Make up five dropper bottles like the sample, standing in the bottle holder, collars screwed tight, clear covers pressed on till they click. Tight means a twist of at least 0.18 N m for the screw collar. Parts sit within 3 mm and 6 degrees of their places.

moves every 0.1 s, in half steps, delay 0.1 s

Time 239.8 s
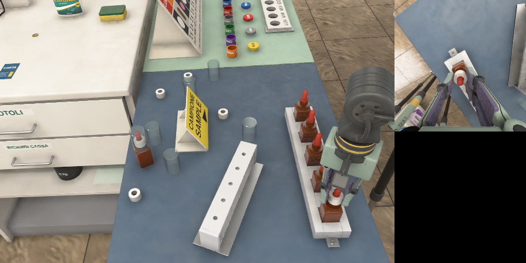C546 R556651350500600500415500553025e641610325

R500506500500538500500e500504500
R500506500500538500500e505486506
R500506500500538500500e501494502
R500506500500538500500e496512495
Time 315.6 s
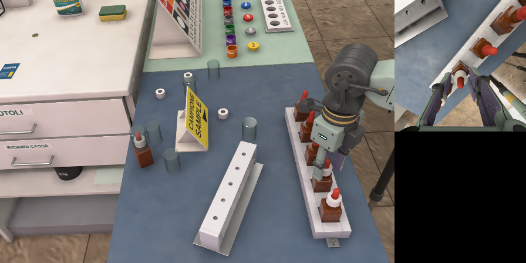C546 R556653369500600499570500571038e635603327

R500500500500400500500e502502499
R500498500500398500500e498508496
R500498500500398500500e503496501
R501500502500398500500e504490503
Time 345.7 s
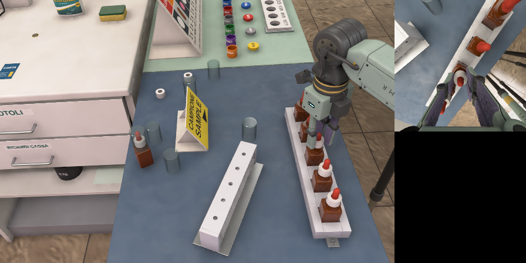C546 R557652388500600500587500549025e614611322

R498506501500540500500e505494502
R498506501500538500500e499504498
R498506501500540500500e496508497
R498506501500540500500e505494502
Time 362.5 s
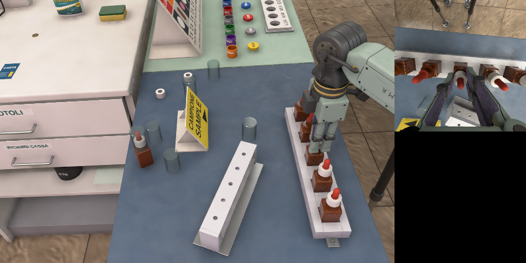C546 R557653388500600500507500400025e614612321

R500500500500538500500e503496501
R500500500500538500500e491512495
R500500500500538500500e484522495
R500500500500540500500e482524495
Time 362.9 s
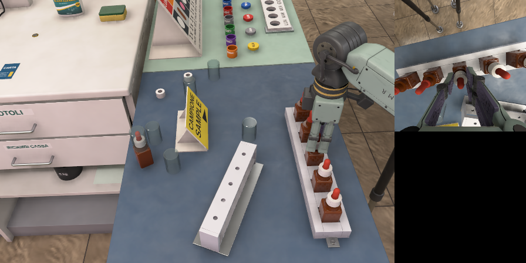C546 R557653388500600501473501404025e614613321

R500500500498538501500
R500500500498538501500
R499500498500538500500
R499500498500536500500
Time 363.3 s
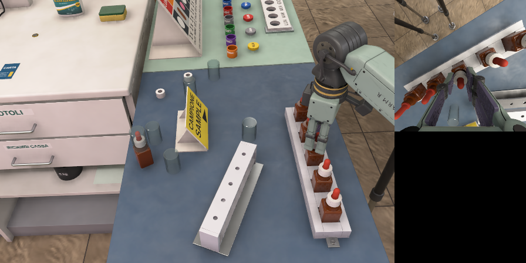C546 R557653388500600500450500414025e610619320

R500502500500522500500
hold
hold
R500500500500500500513
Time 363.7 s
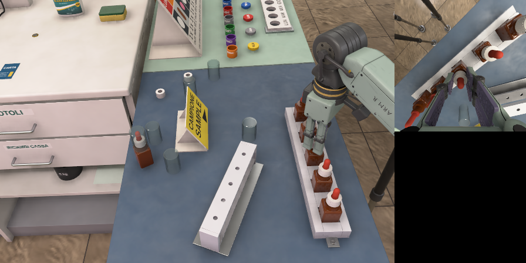C546 R557653388500600501433501426025e607623319

hold
hold
hold
hold
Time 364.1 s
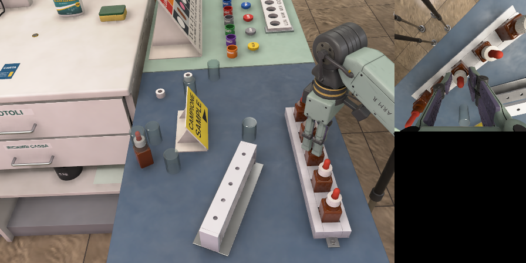C546 R557653388500600501432501426038e607623319

hold
R498498501500496500500
R498496501500476500500e513476503
R500498500500452500500e525462506
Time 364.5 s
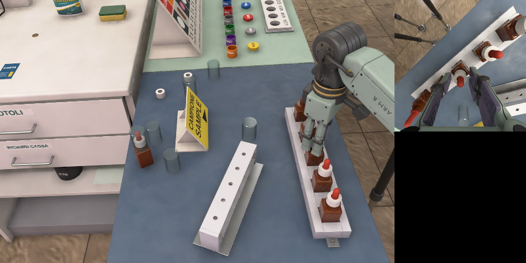C546 R556653388500600501435501424038e607622319

R502500499500426500500e536450509
R500500500500406500500e543440515
R499500498500398500500e547432519
R502500499500396500500e547434524
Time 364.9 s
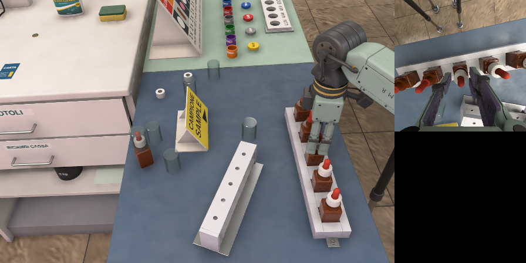C546 R556653388500600500488500401038e614612321

R502500499500396500500e534454519
R500500500500396500500e510488506
R497500499500396500500e502500499
R499500498500398500500e503498501
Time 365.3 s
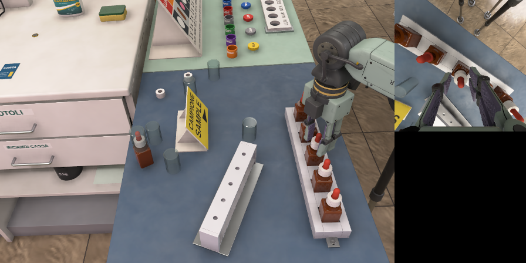C546 R557653388500600500554500416038e621602325

R500500500500396500500e502500499
R500500500500398500500e501502497
R502500499500398500500e498506496
R502500499500396500500e502502499
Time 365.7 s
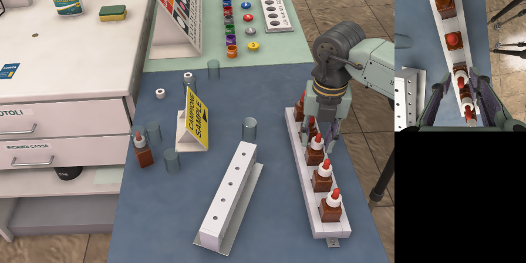C546 R557653388500600500599500487038e621602325

R500500500498396501500e503498501
R500502500500396500500e500500500
R500502500500396500500e500500500
R502502499500396500500e504494503
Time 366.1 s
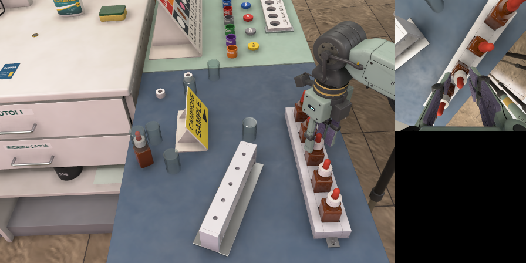C546 R557653388500600500585500553038e621602325

R500500500500398500500e500500500
R500500500500396500500e497504499
R500500500500398500500e496504497
R500498500500396500500e499500498
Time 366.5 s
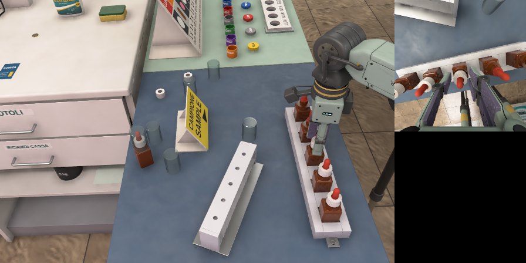C546 R557653388500600500513500599038e621602325

R500498500500398500500e504494503
R500500500500396500500e500500500
R498500501500396500500e497504499
R498500501500398500500e496504500
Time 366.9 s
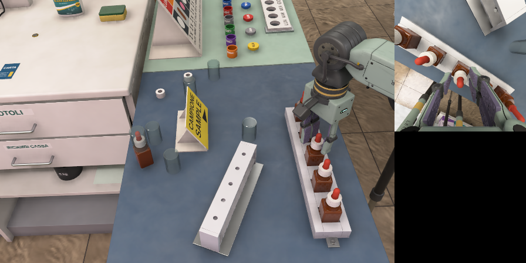C546 R557653388500600500447500585038e621602325

R500500500500398500500e498502501
R500500500500400500500e504494503
R500500500500416500500e497502499
R500500500500436500500e500498500
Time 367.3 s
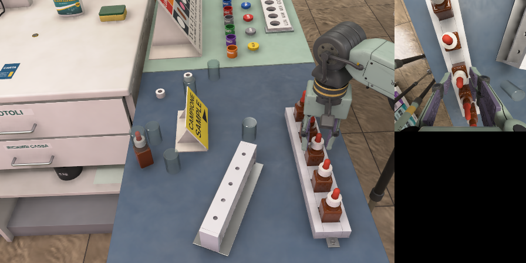C546 R557653388500600500402500518038e621602325

R500500500500464500500e504494503
R500500500e504494503
hold
hold
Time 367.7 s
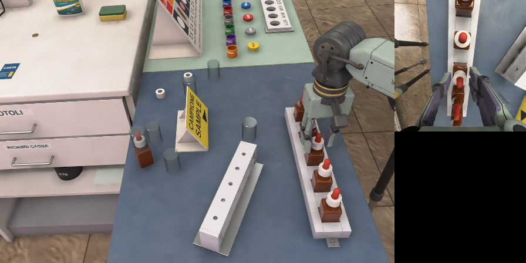C546 R557653388500600500400500495038e621601325

R500500500500500500485
hold
hold
hold
hold
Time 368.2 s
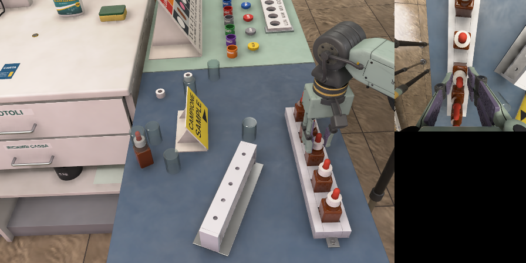C546 R556653388500600500400500495027e621601325

hold
hold
R500500500500500500497
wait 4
R500500500500518500500
R500500500500534500500
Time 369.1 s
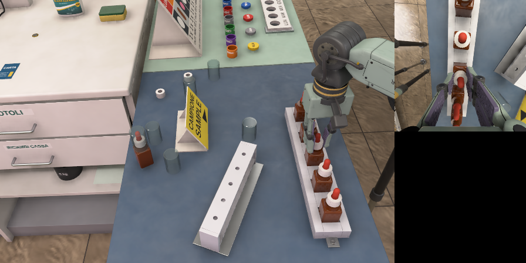C546 R556653388500600500400500497025e621601325

R500500500500538500500
R500500500500538500500
R500500500500540500500
R500502500500540500500
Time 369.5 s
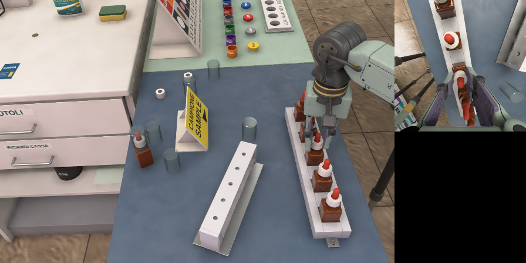C546 R557653388500600500402500522025e618606323

R500502500500540500500
R500502500500538500500
R500502500500538500500
R500502500500540500500e500498500
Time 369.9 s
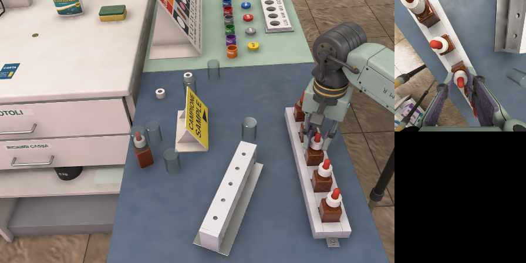C546 R557653388500600500415500553025e615611321

R498502501500538500500e501492502
R498502501498538501500e493506499
R500502500500538500500e501498502
R499502498500540500500e505492502
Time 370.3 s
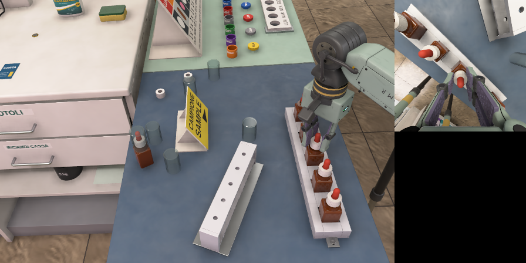C546 R557653388500600500432500573025e614612321

R499502498500540500500e497506499
R500502500500538500500e500504500
R500500500500538500500e506490504
R500502500500538500500e498500501
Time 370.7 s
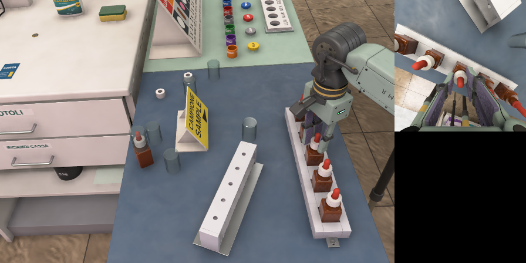C546 R556653388501600500460500591025e614612321

R500502500500538500500e495506498
R500500500500538500500e504492503
R500502500498538501500e503494501
R500502500498538501500e495508498
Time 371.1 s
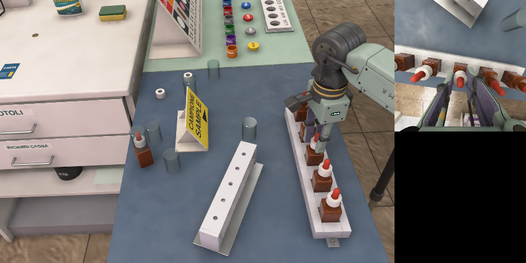C546 R557653388500600500488500599025e615611321

R500502500500538500500e501496502
R499500498500538500500e504492503
R500502500500540500500e493506499
R498502501500540500500e487516495
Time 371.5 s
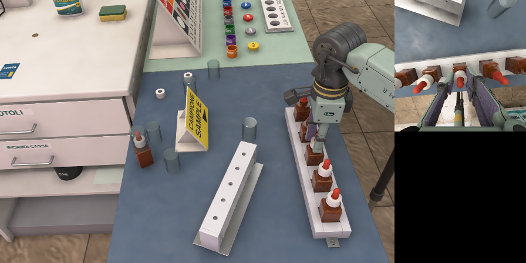C546 R557653388500600500517500598025e615611321

R498502501498538501500e499498503
R500502500498538501500e504492503
R500502500500540500500e495506498
R500502500500540500500e499502498
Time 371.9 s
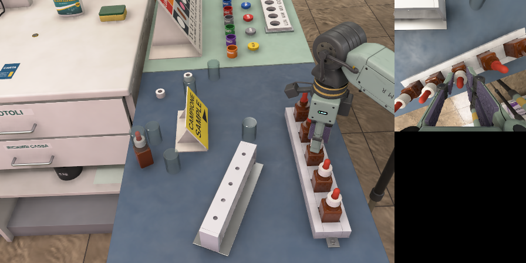C546 R557653388500600500546500589025e614612321

R500502500500538500500e506492504
R500500500500538500500e498500501
R498500501500540500500e496504500
R498500501500538500500e504490503
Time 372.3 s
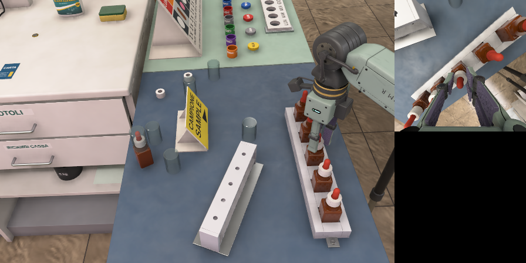C546 R557654388500600500570500572025e614612321

R500500500500538500500e503496501
R500500500500538500500e495508498
R500500500500538500500e503498501
R500500500500538500500e505492502
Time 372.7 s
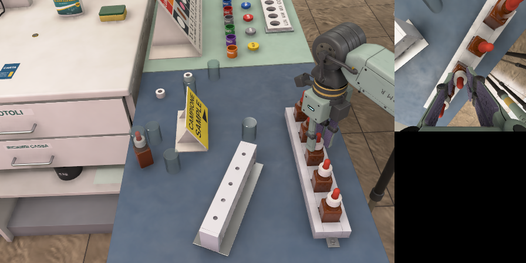C546 R557654388500600500587500548025e614612321

R500500500498540501500e497506499
R500500500500540500500e500502500
R500500500500540500500e507492501
R500502500500538500500e501500497
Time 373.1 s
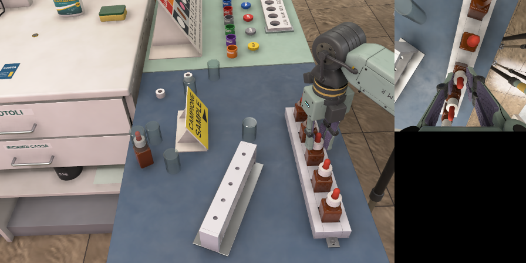C546 R557654388500600500597500524025e614612321

R500502500500538500500e496508497
R500500500500540500500e505494502
R500500500500540500500e503496501
R500502500500538500500e495508498
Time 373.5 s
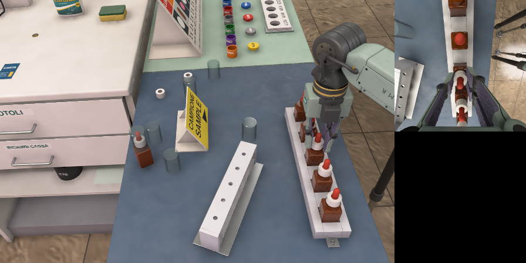C546 R557654388500600500600500495025e615612321

R500502500500538500500e503496501
R500502500500538500500e505492502
R500502500500538500500e496508497
R498502501500540500500e488518495
